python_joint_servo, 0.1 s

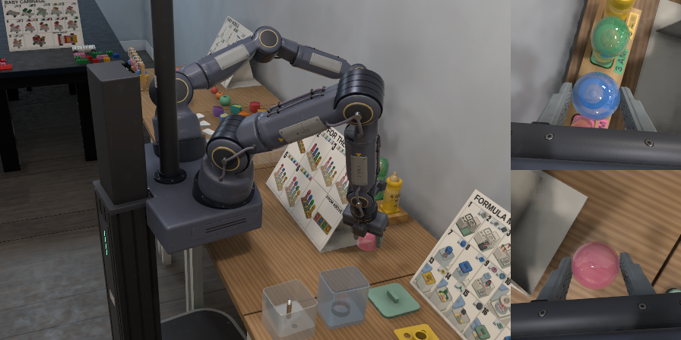R joints 46 43 12 118 3 -4 -73, 416 -327 73, 39 19 -90, 44 -90 0, 56. L joints -3 73 21 45 -16 62 -71, 654 -16 186, 2 -43 -90, -100 -4 0, 56. Torso joints 594. Base. Camera -496 -1266 954, 44 76 -47, 87 -49 3
right.servo_j([0.807, 0.753, 0.216, 2.067, 0.060, -0.065, -1.271])
right.gripper.move(0.056)
left.servo_j([-0.058, 1.279, 0.365, 0.788, -0.288, 1.077, -1.239])
left.gripper.move(0.056)
torso.move(0.594)
base.move(0.000, 0.000, 0.000)

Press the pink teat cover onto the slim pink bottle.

right.gripper.move(0.047)
left.servo_j([-0.049, 1.325, 0.360, 0.773, -0.291, 1.046, -1.255])
left.gripper.move(0.046)
